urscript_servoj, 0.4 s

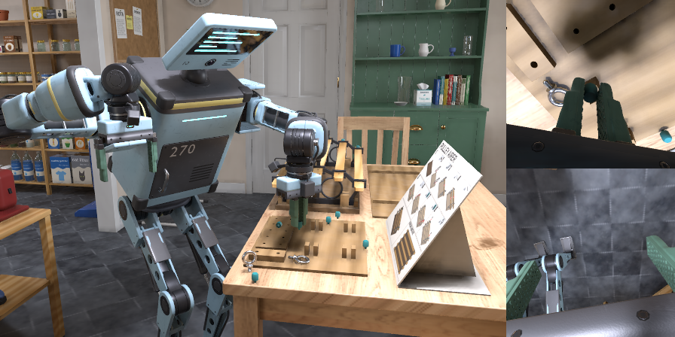R joints 137 76 -85 119 -76 107 -134, 402 -380 1007, 0 0 -100, 0 -100 0, 110. L joints 111 2 -79 62 77 -94 49, 589 -11 841, 0 0 -100, 15 99 0, 15. Torso joints 355. Base. Camera 1349 -829 1250, -73 64 -23, 66 75 -2
servoj([2.3997, 1.3300, -1.4773, 2.0849, -1.3181, 1.8609, -2.3464]) # right
rq_move(0) # right
servoj([1.9345, 0.0382, -1.3842, 1.0792, 1.3383, -1.6441, 0.8613]) # left
rq_move(221) # left
set_torso([0.355])
set_base([0.000, 0.000, 0.0000])

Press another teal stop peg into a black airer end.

servoj([2.3994, 1.3291, -1.4776, 2.0840, -1.3184, 1.8607, -2.3465]) # right
servoj([1.9343, 0.0376, -1.3848, 1.0775, 1.3378, -1.6433, 0.8599]) # left
rq_move(254) # left
set_base([0.000, 0.001, 0.0776])
